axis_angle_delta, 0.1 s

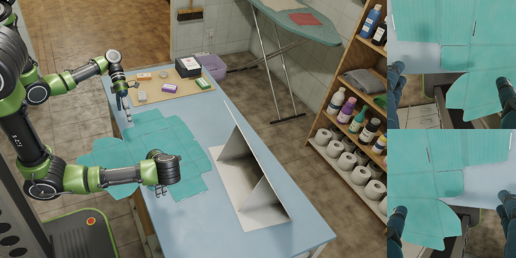R 423 -188 96, 0 31 -95, 0 -95 -31, 126, tips 0 -75 146, 12 74 147, -12 74 147. L 423 190 94, 0 -31 -95, -1 -95 31, 126, tips 0 75 145, 12 -74 147, -12 -74 147. Base. Camera 204 -879 1025, 34 64 -69, 91 -42 6

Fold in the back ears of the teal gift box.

right position: 0.5 0.1 -1.1; rotation: 0.00 0.11 0.99 0.5; thumb: 0.0 0.2 0.0; index: 0.0 -0.2 0.0; middle: 0.0 -0.2 0.0
left position: 0.2 -0.3 -1.1; rotation: 0.00 0.11 0.99 0.5; thumb: 0.0 -0.3 0.0; index: 0.0 0.3 0.0; middle: 0.0 0.3 0.0
base: 0.0 0.0 0.0
